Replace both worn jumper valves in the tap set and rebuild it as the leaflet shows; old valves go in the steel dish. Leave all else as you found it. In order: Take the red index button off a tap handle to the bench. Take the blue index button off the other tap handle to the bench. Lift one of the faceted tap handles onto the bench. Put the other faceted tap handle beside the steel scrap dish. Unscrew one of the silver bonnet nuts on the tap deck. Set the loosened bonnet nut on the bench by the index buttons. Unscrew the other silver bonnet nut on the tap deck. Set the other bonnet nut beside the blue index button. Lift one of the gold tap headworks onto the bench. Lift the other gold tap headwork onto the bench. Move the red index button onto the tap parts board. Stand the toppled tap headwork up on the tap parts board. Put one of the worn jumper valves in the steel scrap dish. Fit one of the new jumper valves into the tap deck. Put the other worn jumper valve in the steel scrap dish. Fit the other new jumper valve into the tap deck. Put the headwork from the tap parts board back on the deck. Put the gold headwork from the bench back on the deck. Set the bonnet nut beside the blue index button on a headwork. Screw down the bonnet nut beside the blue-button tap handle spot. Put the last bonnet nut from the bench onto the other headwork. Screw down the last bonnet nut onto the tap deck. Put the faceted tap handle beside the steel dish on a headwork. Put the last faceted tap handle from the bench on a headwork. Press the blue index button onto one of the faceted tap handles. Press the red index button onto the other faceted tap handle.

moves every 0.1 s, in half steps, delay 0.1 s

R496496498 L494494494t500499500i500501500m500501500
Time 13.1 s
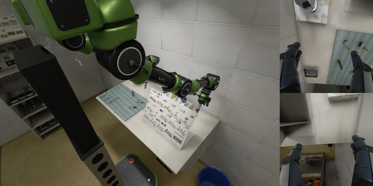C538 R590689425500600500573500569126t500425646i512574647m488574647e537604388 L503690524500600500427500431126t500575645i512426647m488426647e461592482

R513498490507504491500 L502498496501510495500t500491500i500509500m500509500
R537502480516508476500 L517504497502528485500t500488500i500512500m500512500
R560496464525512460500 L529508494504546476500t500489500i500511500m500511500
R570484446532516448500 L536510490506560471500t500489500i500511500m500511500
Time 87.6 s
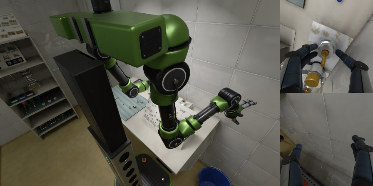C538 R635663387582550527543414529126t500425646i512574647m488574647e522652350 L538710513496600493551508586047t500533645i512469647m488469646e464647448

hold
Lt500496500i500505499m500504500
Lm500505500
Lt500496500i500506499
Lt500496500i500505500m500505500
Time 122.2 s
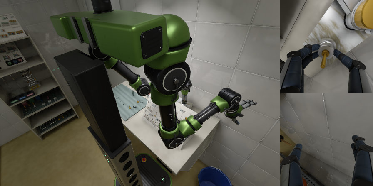C538 R635663387582550527543414529126t500425646i512574647m488574647e521652350 L573711474500600490510510599033t500526645i512475646m488476646e487638440

L495496499501348502500
L495496499501350502500
L495496499501368502500
L495496499499392503500
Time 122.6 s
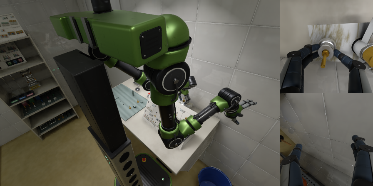C538 R635663387582550527543414529126t500425646i512574647m488574647e521652350 L572711474507600493436510576033t500526645i512475646m488476646e498630443

L495496499499428503500
hold
hold
hold
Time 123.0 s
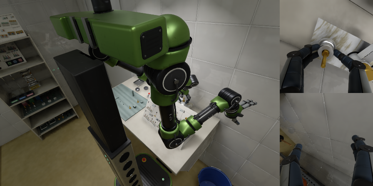C538 R635663387582550527543414529126t500425646i512574647m488574647e521652350 L572711474508600496412509546033t500526645i512475646m488476646e505623446

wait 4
L496496498
hold
hold
hold
L496496498500504500500t500492498i500506498m500506498
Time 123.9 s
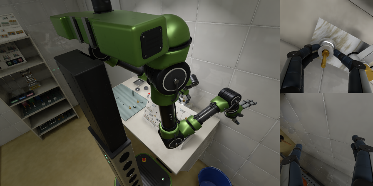C538 R635663387582550527543414529126t500425646i512574647m488574647e521652350 L572711474508600496411509545033t500526645i512475646m488476646e506622446

L496496498500512500500t500499500i500501500m500501500
L497496499500530500500t500502500i500499500m500498500
L497498499499554498500t500503500i500497500m500497500
L498498501499584498500t500503500i500496500m500496500
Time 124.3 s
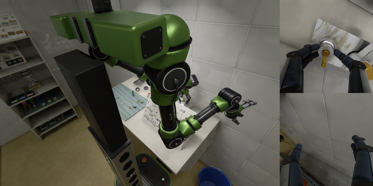C538 R635663387582550527543414529126t500425646i512574647m488574647e521652350 L572711474507600495415508553037t500528645i512473646m488474647e505623446

L498498501499610498500t500503500
L498498501502630499500
L498498501502640499500
L497498502503644498500m500498500
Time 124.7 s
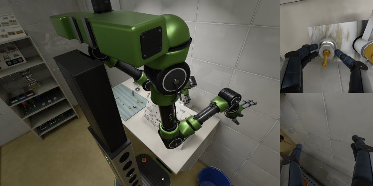C538 R635663387582550527543414529126t500425646i512574647m488574647e521652350 L573711474504599491458510590043t500531645i512470646m488471646e498630443

L498498504503646498500t500501500i500499500
L497498502503648498500
L499498503503644498500
L499498503503628498500
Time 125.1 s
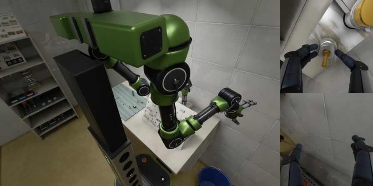C538 R635663387582550527543414529126t500425646i512574647m488574647e522652350 L573711474497599490533510594045t500532645i512469646m488469646e487638440

L501498502503604498500i500499500
L499496503502568496500
L498498501501538497500
hold
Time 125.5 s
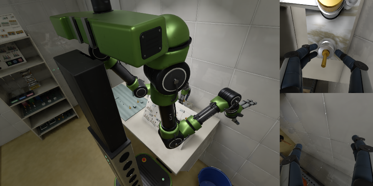C538 R635663387582550527543414529126t500425646i512574647m488574647e522652350 L573711474493600495577509564046t500532645i512469646m488469646e481641440

hold
L497498499
hold
Lt500497500i500504500m500504500
Lt500496500m500505500
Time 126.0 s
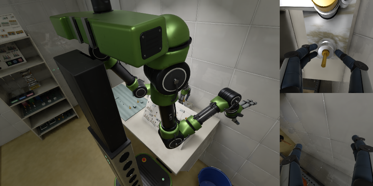C538 R635663387582550527543414529126t500425646i512574647m488574647e522652350 L573711474493600495579508560046t500532645i512469646m488469646e481642441

Li500504500
Lt500496500i500504500m500505500
Lt500496500i500504500m500505500
Lt500501500i500504500m500500501
L498498501500496500500t500500501i500500501m500501500
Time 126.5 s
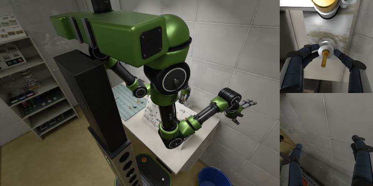C538 R635663387582550527543414529126t500425646i512574647m488574647e522652350 L573711474493600495579508560036t500528645i512474646m488474647e481642441

L498500501500478500500t500494498i500504499m500505498
L498500501500452500500t500486497i500508498m500511497
L497500502500418500500t500483495i500513496m500514496
L497498502501390502500t500485495
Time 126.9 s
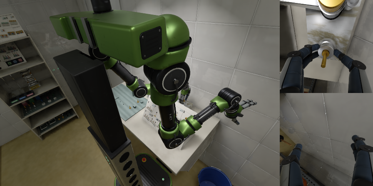C538 R635663387582550527543414529126t500425646i512574647m488574647e522652350 L573711474494600493570509571034t500526645i512475646m488475647e481641440

L496498500501368502500t500485495i500512497m500515496
L496498500501356502500m500514496
L496498500503350501500
L496498500503348501500
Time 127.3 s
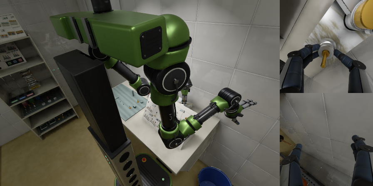C538 R635663387582550527543414529126t500425646i512574647m488574647e522652350 L573711474499600490510510599033t500526645i512476646m488475646e488638440

L495498499503348501500
L495498499501352502500
L495496499501368502500
L495496499499392503500
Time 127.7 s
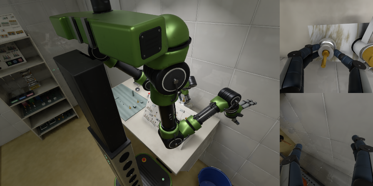C538 R635663387582550527543414529126t500425646i512574647m488574647e522652350 L572711474507600493436509576033t500526645i512476646m488475646e499630443

L496496500499428503500
hold
hold
L497498499
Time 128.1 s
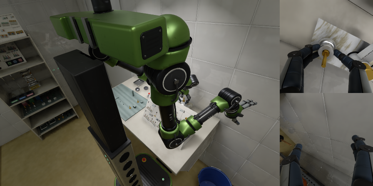C538 R635663387582550527543414529126t500425646i512574647m488574647e522652350 L572711474507600496412508547033t500526645i512476646m488475646e505622446

hold
hold
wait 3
L496498500500504500500t500492498i500506498m500507498
L496500500500512500500t500499500i500501500m500501500
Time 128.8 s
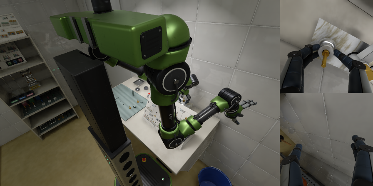C538 R635663387582550527543414529126t500425646i512574647m488574647e522652350 L572711474507600496411508545033t500526645i512476646m488475646e506621446

L497500502500530500500t500502500i500498500m500498500
L498500501500552500500t500503500i500497500m500497500
L498500501499584498500t500503500i500496500m500496500
L498498501499610498500t500503500
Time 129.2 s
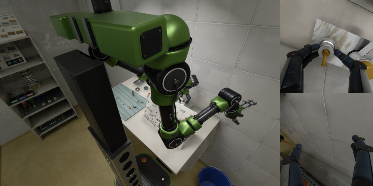C538 R635663387582550527543414529126t500425646i512574647m488574647e522652350 L572711474507600495418508556038t500529645i512473646m488474647e505623446

L498498501500630500500t500501500i500497500m500496500
L498498501502640499500t500501500
L498498501502644499500t500501500i500498500
L497498502502646499500
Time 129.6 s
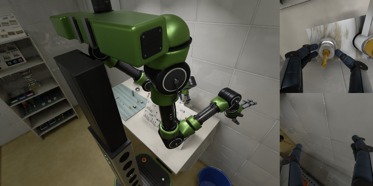C538 R635663387582550527543414529126t500425646i512574647m488574647e521652350 L573711474503599490466510594044t500531645i512470646m488469647e496632442

L498498501503648498500t500502501
L498498501503644498500
L498498501502628496500
L499496503502604496500
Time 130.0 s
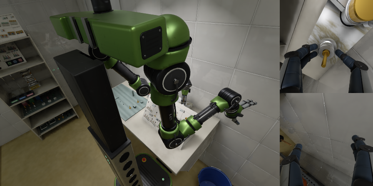C538 R635663387582550527543414529126t500425646i512574647m488574647e522652350 L573711474495599491542510590047t500533645i512469646m488469647e486639440

L499496503501570497500
hold
hold
hold
